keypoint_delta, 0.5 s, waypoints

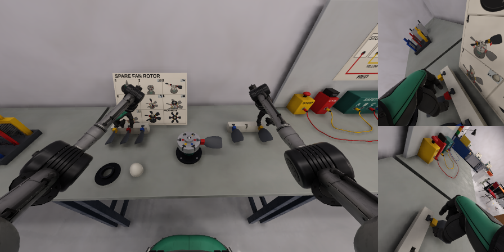R 403 459 503, 0 100 0, 100 0 1, 19, tips 15 23 124, 15 71 126, 6 43 74, -10 41 65, -21 39 59. L -332 458 489, 0 100 0, 100 0 2, 19, tips 15 -23 124, 15 -70 125, 6 -43 75, -10 -40 66, -21 -39 59. Base. Head 0 39. Camera 535, 0 69 73, 100 0 0

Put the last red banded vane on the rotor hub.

R500500500504500500495500500t501500500i499500499m500500501r500500500l500500500 L498526500t500500501i500500500m500500499r500500499l500500500 B500500500
